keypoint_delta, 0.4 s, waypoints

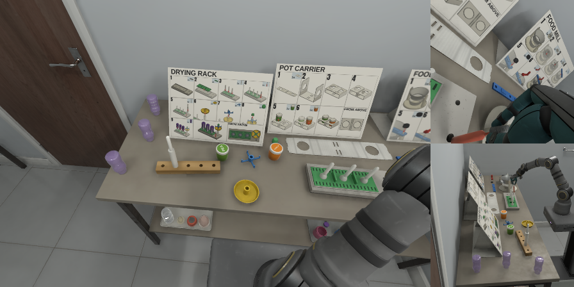R 637 543 317, 17 98 -13, 57 0 82, 2, tips 12 27 104, 15 46 106, 5 38 54. Base. Head 5 50. Camera 679, 0 77 64, 100 0 0

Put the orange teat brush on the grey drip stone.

R498509495507500513502499506t502507498i501491497m500500500 B500500500 E500500
